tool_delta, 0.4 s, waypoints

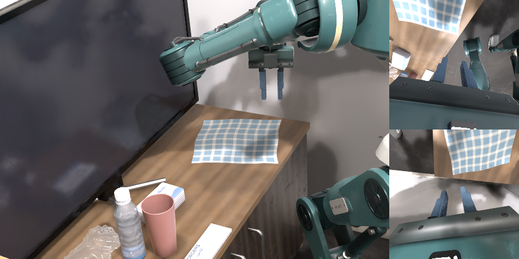R 159 723 1565, 0 100 0, -99 0 16, 29. L 124 714 1356, -4 97 -23, 99 1 -16, 30. Camera 1421, -5 51 86, 99 11 0

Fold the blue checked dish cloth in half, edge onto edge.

R501500607 L525500603
